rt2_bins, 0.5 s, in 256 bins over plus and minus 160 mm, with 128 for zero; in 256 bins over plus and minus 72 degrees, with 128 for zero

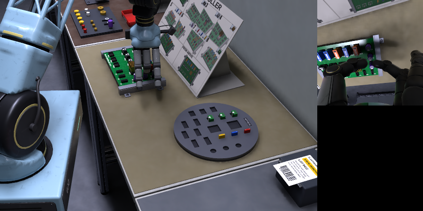R 340 609 71, -1 2 -100, 9 -100 -3, 12, tips 0 -19 158, 30 114 165, 0 17 160, -30 111 168. Camera 346 -684 919, 2 79 -62, 100 -3 0

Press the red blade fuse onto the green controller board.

0 129 127 133 128 128 128 235 128 129 128 128 131 125 128 128 128 128 130 126
